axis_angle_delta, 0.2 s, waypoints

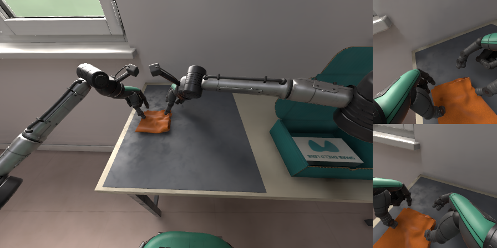R 596 108 51, 0 46 -89, 100 0 0, 59, tips 15 10 124, 23 84 126, 6 84 125, -10 40 66, -21 39 60. L 589 206 28, -12 -34 -93, -98 -8 16, 39, tips 15 -10 125, 15 -84 126, 7 -43 74, -10 -40 66, -21 -39 59. Base. Head 3 34. Camera 191 5 393, 67 5 -74, 6 -100 -1

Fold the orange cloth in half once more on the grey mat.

right position: 0.2 -0.4 1.0; rotation: -0.27 -0.96 0.01 1.2; gripper: 5.9; thumb: 0.0 0.0 0.0; index: 0.0 0.1 0.0; middle: 0.0 0.0 0.0; ring: 0.0 0.1 0.0; little: 0.0 0.0 0.0
left position: 0.0 0.0 0.0; gripper: 3.9; thumb: 0.0 0.0 0.0; index: 0.0 0.0 0.0; middle: 0.0 -0.1 0.0; ring: 0.0 0.0 -0.1; little: 0.0 0.0 0.0
head: 0.1 0.0
